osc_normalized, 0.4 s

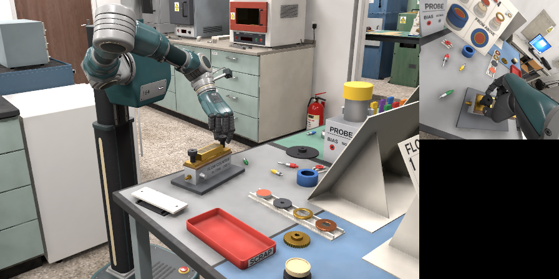R 450 -67 112, 0 0 -100, 93 -37 0, 15, tips 10 27 124, 20 69 126, 6 44 70, -10 41 63, -21 40 56. Base. Camera 1084 -1032 524, -54 77 -34, 82 57 -2

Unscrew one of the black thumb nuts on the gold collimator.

[0.000, 0.000, 0.000, 0.000, 0.000, 0.000, 1.00, -0.001, 0.104, -0.021, 0.008, -0.109, -0.016, 0.000, 0.000, 0.000, 0.000, 0.000, 0.000, 0.000, 0.000, 0.000, 0.000, 0.000, 0.000]
